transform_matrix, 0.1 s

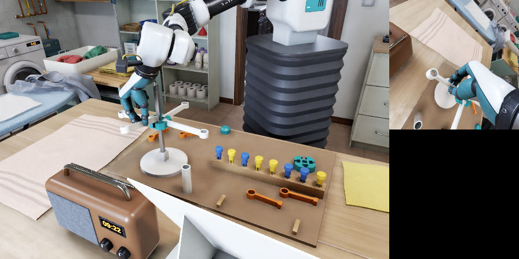R 291 -698 197, 16 14 -98, -74 -64 -21, 3, tips 14 35 125, 24 53 126, 6 54 125, -10 43 55, -22 42 51. Base. Camera 996 -769 553, -83 26 -49, 32 95 -4
matrix: 0.658 -0.735 0.162 0.291 -0.753 -0.644 0.137 -0.698 0.003 -0.212 -0.977 0.197; gripper: 0.003; thumb: 0.014 0.035 0.125; index: 0.024 0.053 0.126; middle: 0.006 0.054 0.125; ring: -0.010 0.043 0.055; little: -0.022 0.042 0.051
base: 0.000 0.000 0.000

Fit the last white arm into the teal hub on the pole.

matrix: 0.658 -0.741 0.136 0.290 -0.752 -0.638 0.165 -0.699 -0.035 -0.211 -0.977 0.194; gripper: 0.000; thumb: 0.016 0.049 0.120; index: 0.022 0.045 0.123; middle: 0.006 0.049 0.122; ring: -0.010 0.044 0.055; little: -0.021 0.041 0.051
